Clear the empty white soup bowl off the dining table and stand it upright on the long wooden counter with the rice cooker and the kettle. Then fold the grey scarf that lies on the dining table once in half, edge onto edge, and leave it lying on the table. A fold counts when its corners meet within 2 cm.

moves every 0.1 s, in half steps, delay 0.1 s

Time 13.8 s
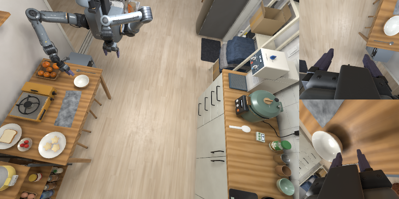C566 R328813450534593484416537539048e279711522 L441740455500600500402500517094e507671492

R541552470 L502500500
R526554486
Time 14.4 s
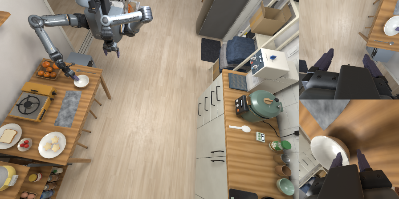C566 R337826443534593484416537539040e285716508 L441741455500600500402500517094e507671492

hold
hold
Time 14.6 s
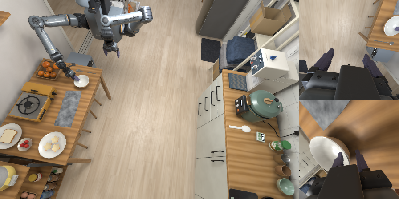C566 R337827443534593484416537539040e285716507 L441741455500600500402500517094e507671492

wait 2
R500500500500500500460
hold
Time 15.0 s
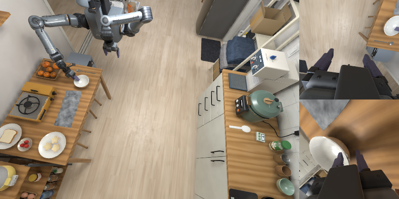C566 R337827443534593484416537539040e285716508 L441741455500600500402500517094e507671492

hold
hold
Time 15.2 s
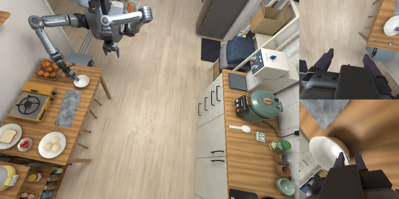C566 R337827443534593484416537539026e285716508 L441741455500600500402500517094e507671492

hold
hold
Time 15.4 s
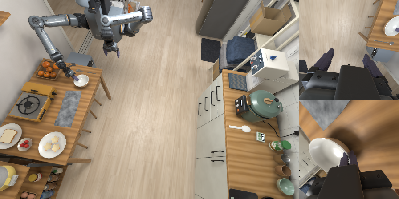C566 R338826443534593484416537539008e285716508 L441740455500600500401500517094e507671492

hold
hold
R500476500
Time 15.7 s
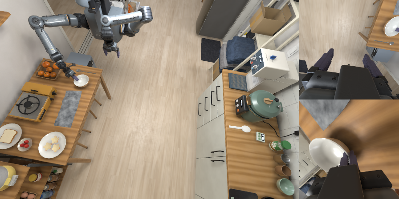C566 R338826443534593484416537539008e285716507 L441741455500600500401500517094e507671492

R498450502
R490432500500502500500
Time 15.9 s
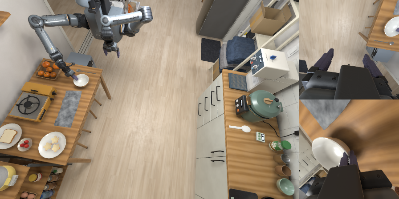C566 R337823443533593484416537539008e285715508 L441741455500600500402500517094e507671492

R475428504500504500500
R448434512500506500500
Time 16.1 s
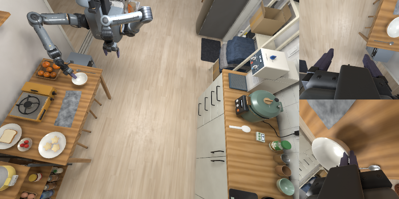C566 R336815443533593484416536540008e284711511 L441740455500600500402500517094e507671492

R422444521500510500500
R411450525500512498500
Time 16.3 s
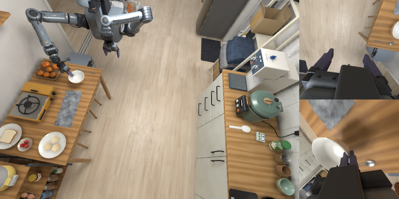C566 R329809445532593483417536543008e282708517 L441740455500600500402500517094e507671492

R409454525500512498500
R410454523500512500500
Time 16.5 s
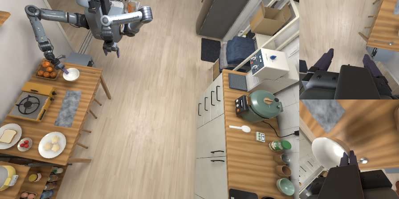C566 R319803448532593482419537546008e278708526 L441741455500600500402500517094e507671492

R410454523500512500500
R407454525500512500500
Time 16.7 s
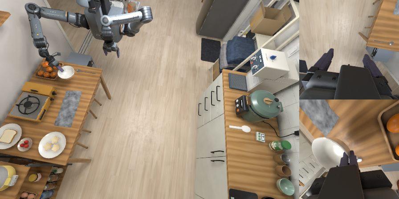C566 R309798451531593481421536550008e276708534 L441741455500600500402500517094e507671492

R407452525500512500500
R408452523500512500500
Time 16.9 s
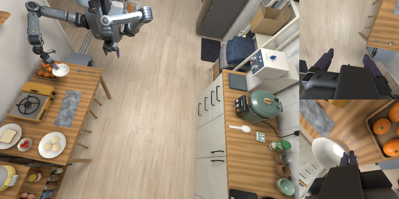C566 R298793454530593479424536554008e274709540 L441741455500600500402500517094e507671492

R408454523500512500500
R405454524498514500500
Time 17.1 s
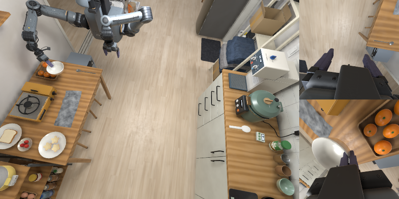C566 R288788456529593478426536557008e273710545 L441741455500600500402500517094e507671492

R407454525498514500500
R412456523500512500500
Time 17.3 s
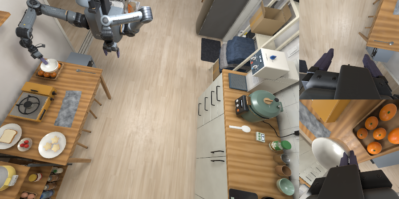C566 R278783459528593476429537561008e273710549 L441741455500600500402500517094e507671492

R418458520500510500500
R437466515500508500500e508476499
